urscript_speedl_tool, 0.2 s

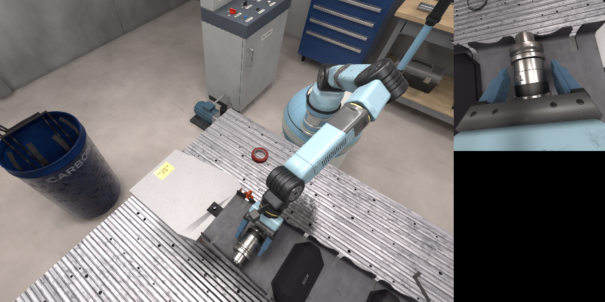R 75 794 219, -41 76 -50, -78 0 63, 76. Camera 836, 0 81 58, 100 0 0

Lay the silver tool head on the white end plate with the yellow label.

speedl(in_tool([0.003, 0.000, 0.003, 0.00, 0.00, 0.00]), a=5)
rq_move(156)
